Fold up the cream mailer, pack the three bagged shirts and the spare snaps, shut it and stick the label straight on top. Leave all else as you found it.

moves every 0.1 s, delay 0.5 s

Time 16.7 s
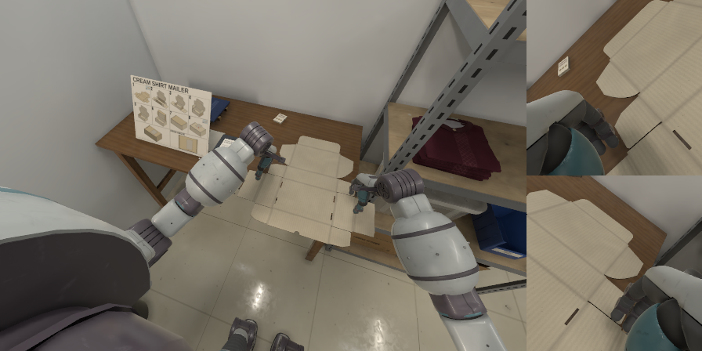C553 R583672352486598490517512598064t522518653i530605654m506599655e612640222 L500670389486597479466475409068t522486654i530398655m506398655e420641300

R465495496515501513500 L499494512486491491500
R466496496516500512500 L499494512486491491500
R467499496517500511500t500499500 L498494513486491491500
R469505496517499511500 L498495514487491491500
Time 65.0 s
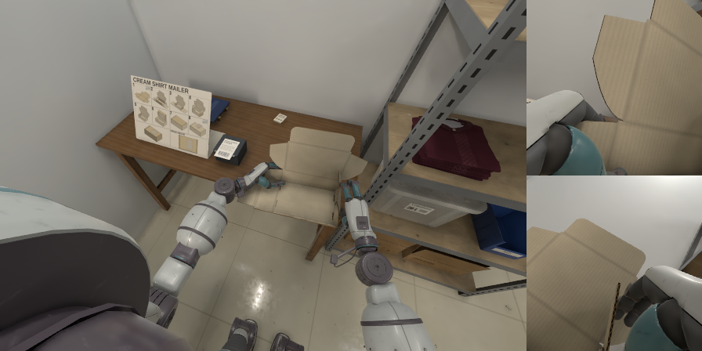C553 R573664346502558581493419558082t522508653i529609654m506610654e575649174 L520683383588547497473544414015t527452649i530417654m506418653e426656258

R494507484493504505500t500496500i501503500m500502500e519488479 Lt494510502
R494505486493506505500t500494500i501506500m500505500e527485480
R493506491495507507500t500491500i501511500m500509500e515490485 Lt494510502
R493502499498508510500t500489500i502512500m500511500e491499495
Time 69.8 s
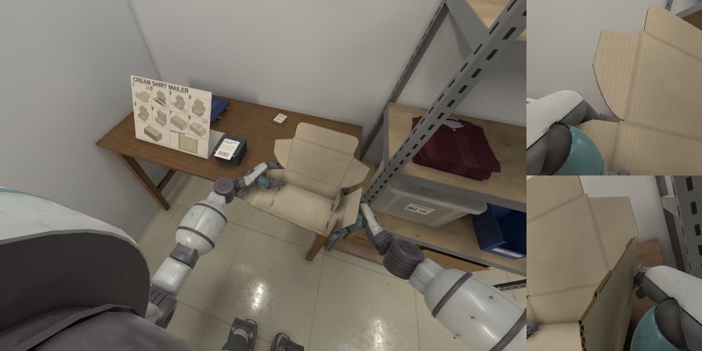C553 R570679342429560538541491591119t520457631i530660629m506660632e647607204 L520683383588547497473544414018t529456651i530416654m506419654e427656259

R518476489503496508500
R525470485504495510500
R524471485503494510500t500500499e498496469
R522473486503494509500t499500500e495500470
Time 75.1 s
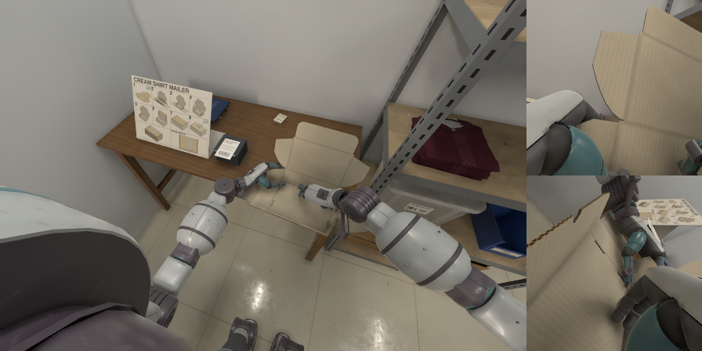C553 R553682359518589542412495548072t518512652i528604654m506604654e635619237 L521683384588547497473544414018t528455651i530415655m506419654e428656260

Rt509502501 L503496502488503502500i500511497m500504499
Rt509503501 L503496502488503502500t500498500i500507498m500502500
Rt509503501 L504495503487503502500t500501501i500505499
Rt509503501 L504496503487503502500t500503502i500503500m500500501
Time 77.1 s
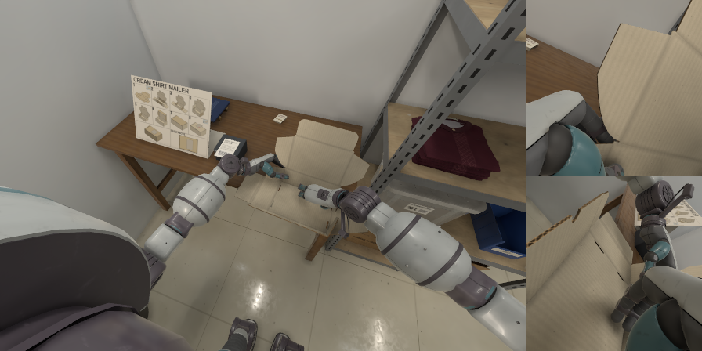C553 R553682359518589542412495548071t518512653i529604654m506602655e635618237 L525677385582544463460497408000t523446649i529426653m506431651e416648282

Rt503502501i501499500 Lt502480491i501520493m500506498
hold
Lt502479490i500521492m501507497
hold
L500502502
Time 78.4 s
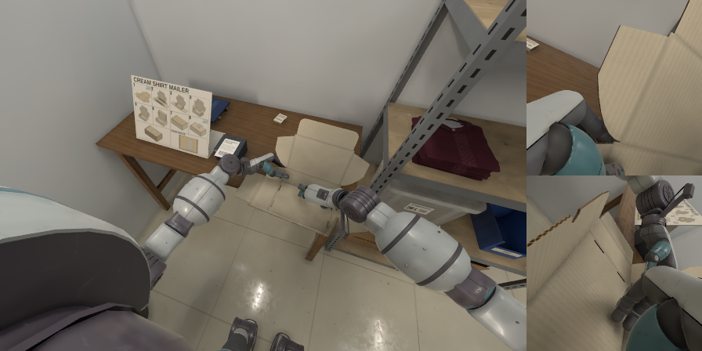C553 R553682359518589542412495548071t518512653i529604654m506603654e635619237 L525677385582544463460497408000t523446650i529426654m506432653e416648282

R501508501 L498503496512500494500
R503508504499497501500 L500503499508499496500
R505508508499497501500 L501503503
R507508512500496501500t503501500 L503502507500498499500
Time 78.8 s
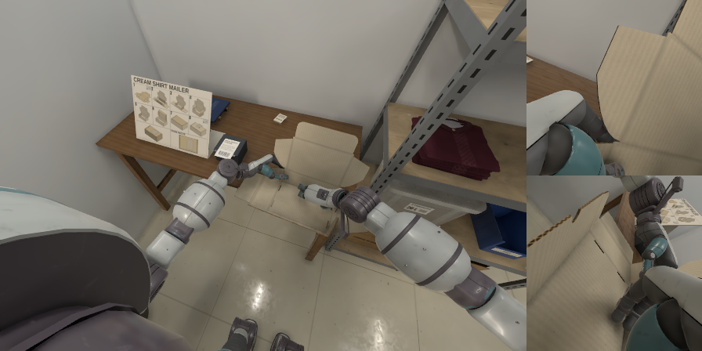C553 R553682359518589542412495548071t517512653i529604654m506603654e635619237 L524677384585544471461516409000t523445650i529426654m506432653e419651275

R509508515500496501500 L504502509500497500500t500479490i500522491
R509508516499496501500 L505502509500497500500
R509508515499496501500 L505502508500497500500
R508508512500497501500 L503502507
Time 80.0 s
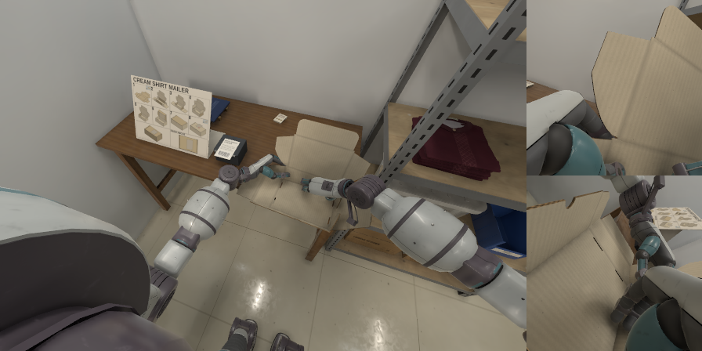C553 R557677367513589544408495539070t521513653i530603654m506603654e639610245 L525677388588544483468528410000t526445650i529425655m506434652e425653271

R508476487506513513500 Lt495483492i500523491m500503498
R513484482506514513500
R515491477506514513500
R517496476507514514500
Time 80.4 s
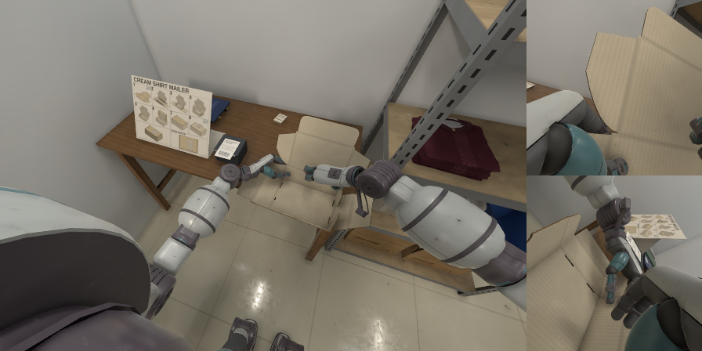C553 R557656365510589545412487545082t521507653i530609654m506609654e644606242 L525680389586549484467528410000t532441649i530424655m506435651e424653272

R518499475507514514500
R517502476507513513500e491513445
R516502477506513512500 Lt492485493
R515502478506513512500
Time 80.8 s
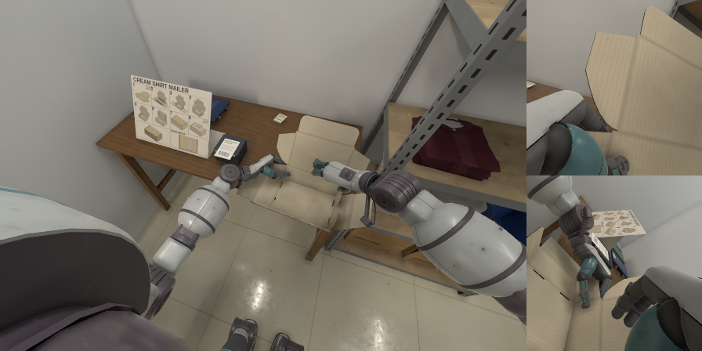C553 R562650357503586551426468559084t521506653i530610654m506610654e645609225 L525680388585549484466528410000t533440648i528424655m506435651e424653272

R516501478506513512500
R516502477506513511500
R517502476506514512500
R517503475506514513500
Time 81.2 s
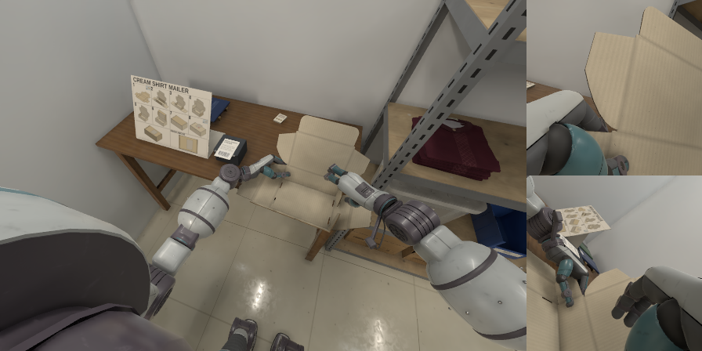C553 R568649347497581558446450567084t521506653i530610654m506610654e642614203 L525680388585550483466528410000t533440648i528424655m506435651e423653272

R517502474507515513500
R517502475507515512500
R517503474506515513500
R518504475506515513500 Lt491485493i502523491
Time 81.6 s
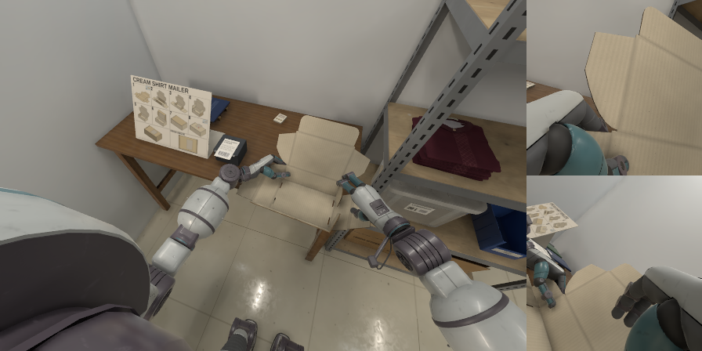C553 R573648339494576564465438570084t521506653i530610654m506610654e628623181 L525680388585549483466528410000t533440648i528424655m506435651e423653272

R518506474506515513500
R517510476506515513500
R517516480506514513500
R515522485506514513500
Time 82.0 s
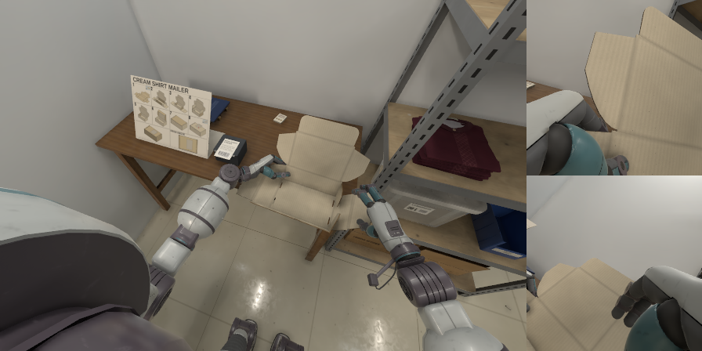C553 R581648328493568573495427568084t521506653i530610654m506610654e606631160 L525680388585549483466528410000t533440648i528424655m506435651e423653272

R513527490506515513500
R510529496506515513500
R509530503506515513500 Lt489485492
R507528510505514513500
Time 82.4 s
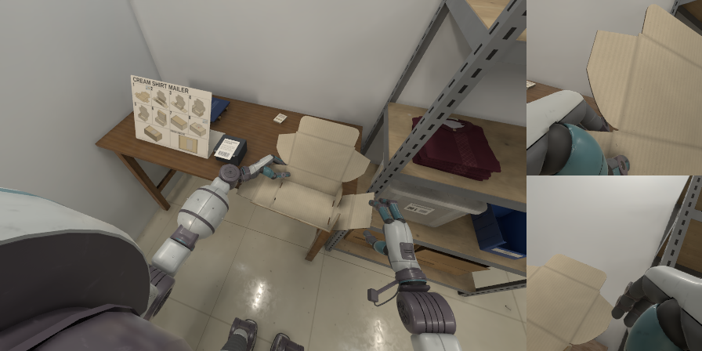C553 R587651320495562578518423562084t521506653i530610654m506610654e580636148 L525680388585549484466528410000t534440648i530424655m506435651e424653272

R505525516505514513500
R502518515504511510500
R500509509502506505500
hold
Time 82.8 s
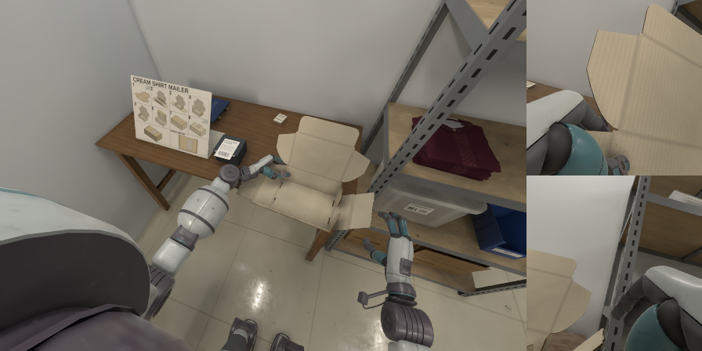C553 R592661318500554584544424549084t521506653i530610654m506610654e554642151 L525680388585549484467528410000t534440648i530424655m506435651e424653272

hold
hold
Lt488485493
Lt495490496i499516495m500502500
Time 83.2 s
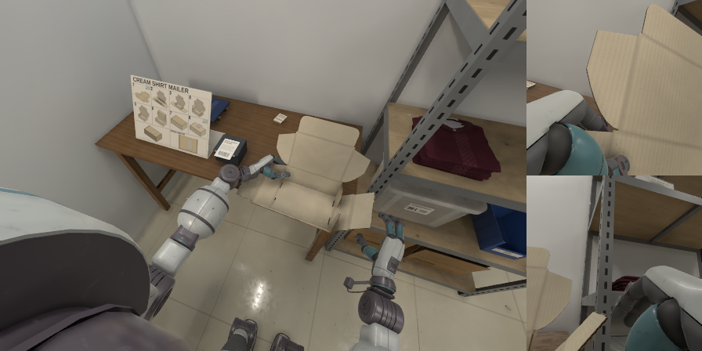C553 R594668323505550587560429537084t521506653i530610654m506610654e535647162 L525680388585549484467528410000t534440648i530424655m506435651e424653271

Lt497497499i500505499m500501500
Lt500501500i501500500m500499500
Li501500500
Li500500499m500498499
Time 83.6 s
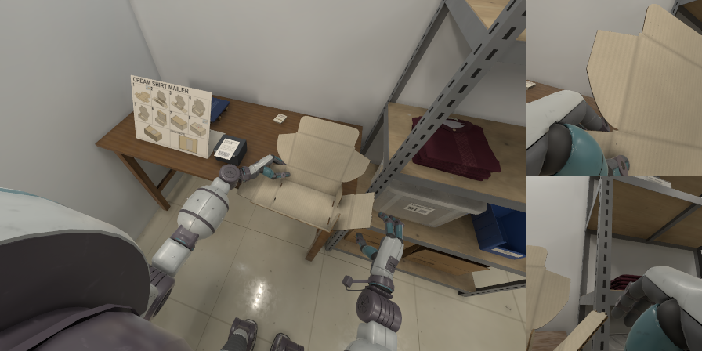C553 R594668323506550586560429537084t521506653i530610654m506610654e534647162 L525680388585549484467528410000t534440648i530424655m506435651e423653272

Lt498501500m500498500
Lt497504500i500498499m500496500
Lt493513503i500497500m500492502
Lt488519505i500497500m500491503
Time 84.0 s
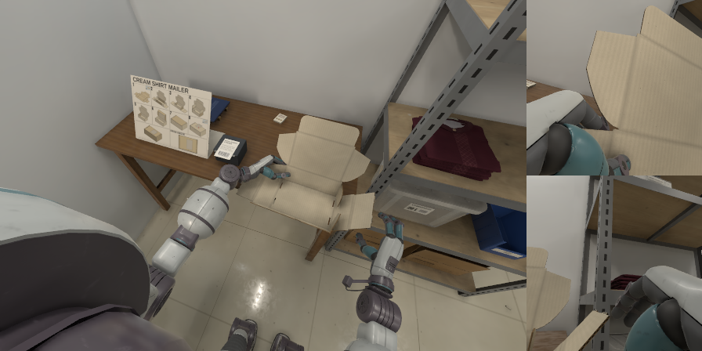C553 R594668323506550586560429537084t521506653i530610654m506610654e534647162 L525681387585550484466528410000t536442648i531421655m506435651e423653271

Lt486520504i499498500m500493503
L500501499501500500500t486517503m500496502
L499502499505500499500t489511501m500498501
L499502498509500499500t490510501
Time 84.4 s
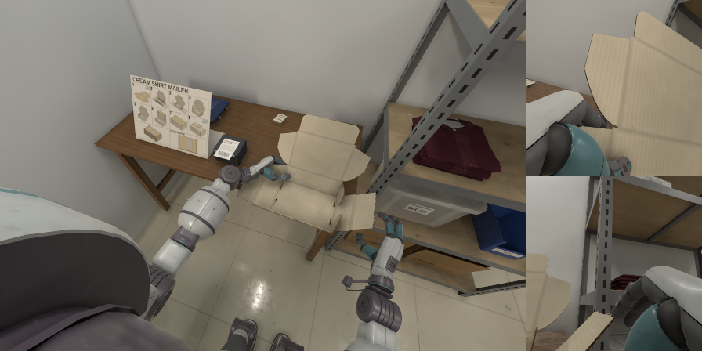C553 R594668323506550586560429537084t521506653i530610654m506610654e534647162 L525681387585550484466528410002t533447649i530419654m506430651e424653271

L499503498512500499500t497499500i501501500
L499504498512500499500t499493498i501504499m500501499
L499504499512501499500t499488497i500506498m500503498
L500503500512501499500t498488497i500507498m500504499
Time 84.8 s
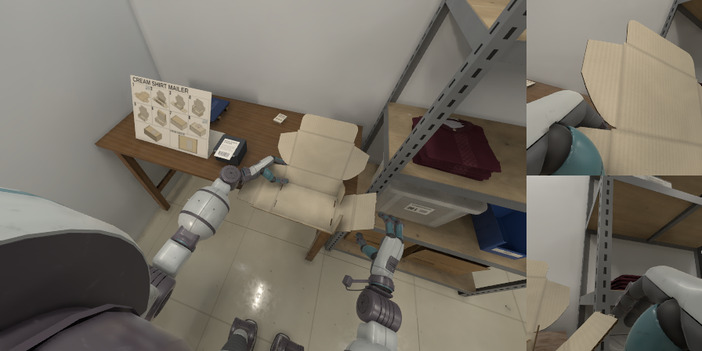C553 R594668323506550586560429537084t521506653i530610654m506610654e534647162 L525681387586549485467531411024t522464653i529418654m506422654e425653270

L500502500513500499500e504501497
L500502499512500499500i500505499e498499499
Lt497494499i500503500m500501500
Lt496498499i500501500
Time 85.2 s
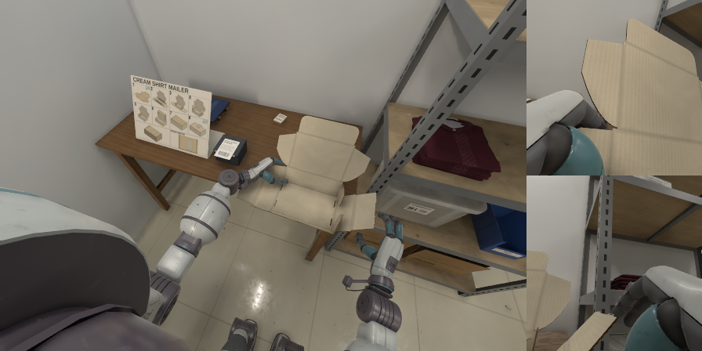C553 R594668323506550586560429537084t521506653i530610654m506610654e534647162 L525681387587549493467546418016t525459652i529421653m506424653e429655267

L500502501t496500500i500500501m500499501
Lt496498499i500503499
Lt497488496i500510497m500503499
Lt499477491i500517494m501507496
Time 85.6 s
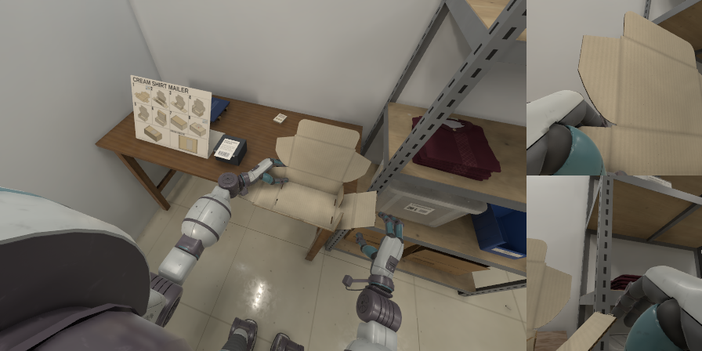C553 R594668323506550586560429537084t521506653i530610654m506610654e535647162 L525682387587549499468556424010t525455652i529422653m506427653e430655266

L499502501501499500500t499476490i500516495m501507496
Lt499478491i500516495m500506498
L500500500t498483493i500517494
Lt498483493i500518493
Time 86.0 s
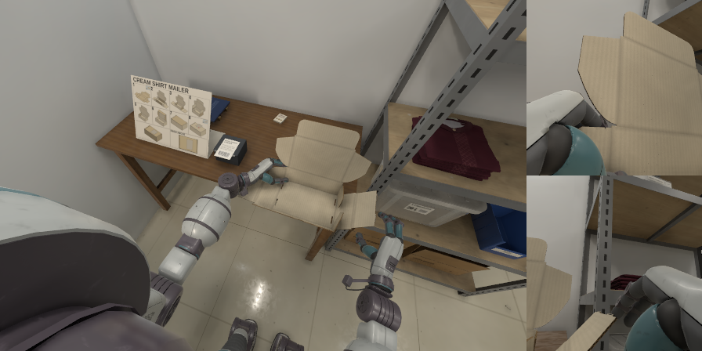C553 R594668323506550586560429537084t521506653i530610654m506610654e534647162 L525682387587549499467556424007t525454651i529424653m506428653e429655266

Lt498482493i500519493m500502500
Lm500502500
Lt498481492i500521492m500503499
hold
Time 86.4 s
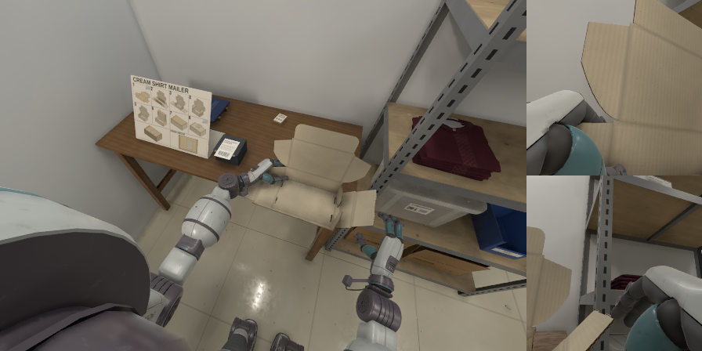C553 R594668323506550586560429537084t521506653i530610654m506610654e534647162 L525682387587549500468556424000t526448650i529425653m506435650e430655266

hold
hold
R503500508500501500500m500501500 L501505500502500503500
R506499516500502500500 L501509500503501505500t497481492m501503499
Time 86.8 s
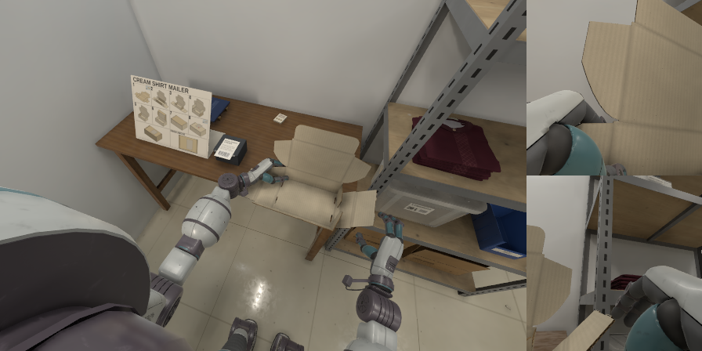C553 R594668323506550586560429537084t521506653i530610654m506610654e534647162 L525682387587549500468556424000t526447650i529425653m506436651e430655266

R507498522500503500500
R506499521499503501500 L500508500
R504499514 L500508500500500501500
R502499506e501502504 Lt499478490i500519493
hold
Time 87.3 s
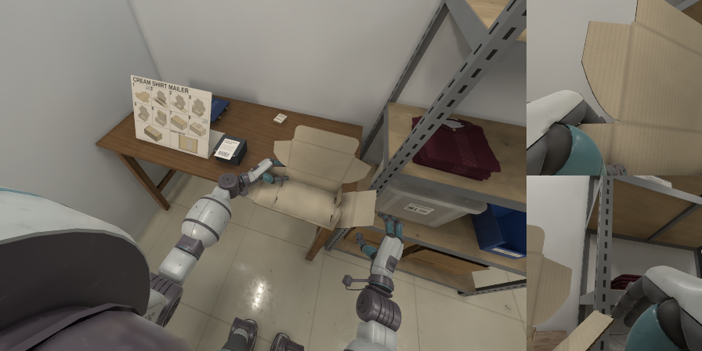C553 R595668327507550587560429536084t521506653i530610654m506611654e534648166 L525682388586552501466557425000t526447650i529425653m506436650e429655267

hold
hold
Re505500498
hold
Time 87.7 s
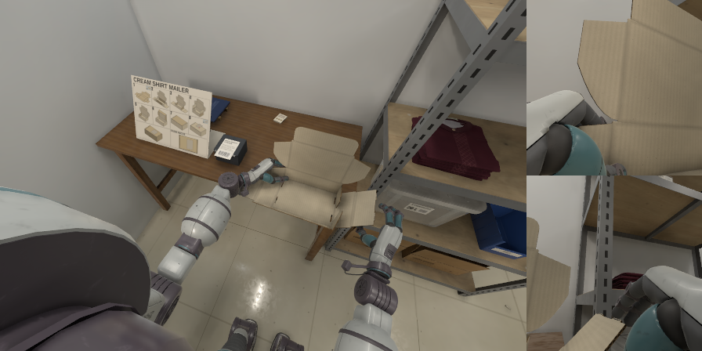C553 R597668332508550586562430535085t521505653i530610654m506611654e531651173 L525683388585553501465557425000t526447650i529425653m507435651e429655267

hold
Re505500498
hold
R500500502
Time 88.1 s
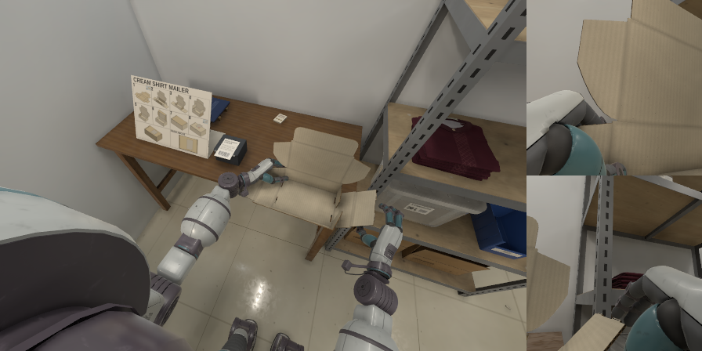C553 R597667332509550586562430535085t521505653i530610654m506611654e532650172 L524683388585553501465557426000t526446650i529425654m507435651e429655267

Re508500497
hold
hold
Re510500496
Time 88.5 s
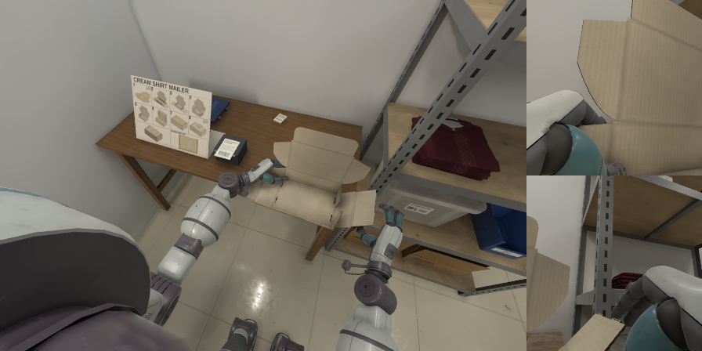C553 R597667332509550586562430535085t521505653i530610654m506611654e534650172 L525683388585553501465557426000t526446650i529425654m507435651e429655267

hold
Re516499494
hold
Re521499493
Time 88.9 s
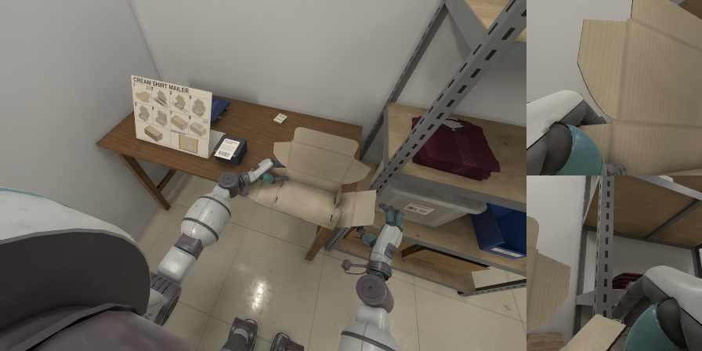C553 R597667332508550586562430535085t521505653i530610654m506611654e536650171 L524683388585553501465557426000t526446650i529425654m507435651e428655267

Re526498492
Re531497491
Re532496493
Re535495492
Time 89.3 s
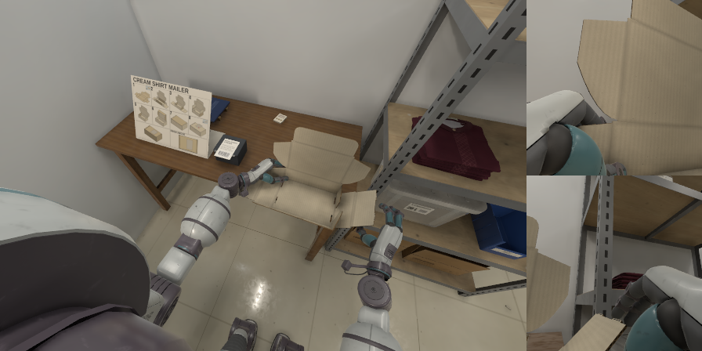C553 R597667332509550586562430535085t521505653i530610654m506611654e542650169 L525683388585553501465557426000t526446650i529425654m507435651e429655267

Re539494493
R499500502t500499500i500501500e534495495
R496497504e516498500
R491492507i500501500m500501500
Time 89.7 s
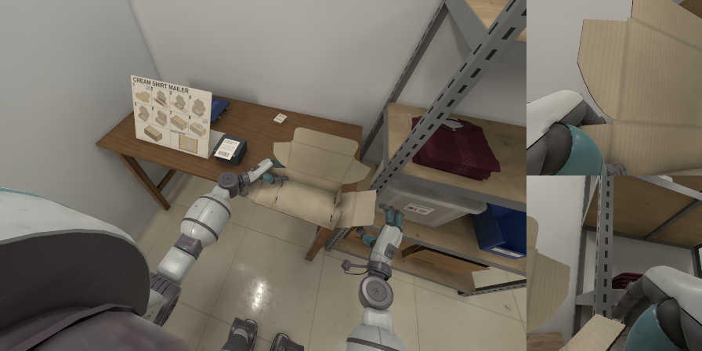C553 R597667332509550586562430535085t521505653i530610654m506611654e553649166 L525683388585553501465557426000t526446650i529425654m507435651e429655267

R486482510501501501500t500497500i500503500m500503500
R481481512
R475489515e491506511
R472501517499499498500t501503500i500497500m500497500e508504512
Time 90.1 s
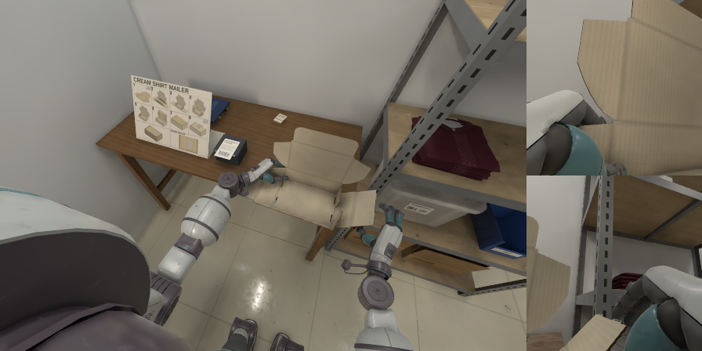C553 R596667332509550586562430535085t521505653i530611654m506611654e565647164 L524682388585553501465557426000t526446650i529425654m507435651e428655267

R471511515499496493500t501506501i500496501m500498500e516502510
R475511513499493488500t501512501i500492501m500496500
R482509508498491486500t501522499i500486500m500493499
R488504505498490485500t502529497i500481499m500490499
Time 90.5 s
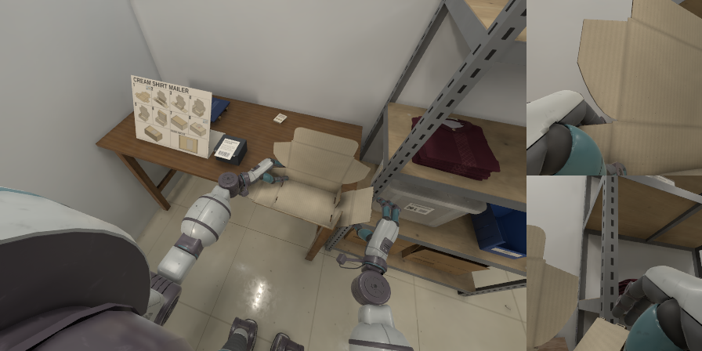C553 R590661336509550586563430534091t521502653i530613654m506613654e560649167 L525683388585553501465557426000t526446650i529425654m507435651e429655267

R491501503498490485500t500494499i500502499m500497500
R492500504497491485500t500483501i500508500
R492499506495491485500t500475501i500514500m500505501
R493498509493492484500t500496500i500502500m500498500
